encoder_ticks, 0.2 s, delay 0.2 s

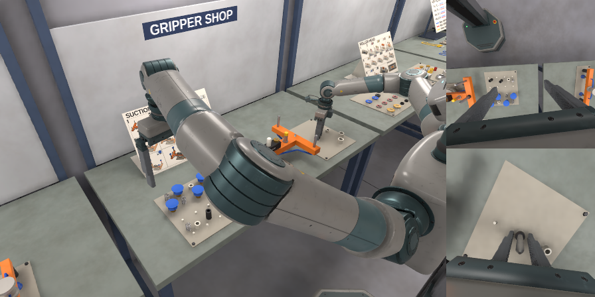R joints 97 59 -110 91 -87 76 15, 615 -452 15, 0 0 -100, 27 -96 0, 39. L joints -23 132 31 87 128 -93 18, 544 470 376, 0 0 -100, 0 100 0, 128. Torso joints 678. Base. Camera 9 785 887, 59 -55 -59, -69 -73 -2
3154,2724,794,3089,1062,2909,2221,39,1789,3546,2398,3041,3501,995,2251,128,678,0,0,2048

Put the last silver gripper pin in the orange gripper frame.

3153,2724,794,3089,1062,2908,2221,0,1788,3546,2398,3041,3501,995,2251,128,678,0,0,2048
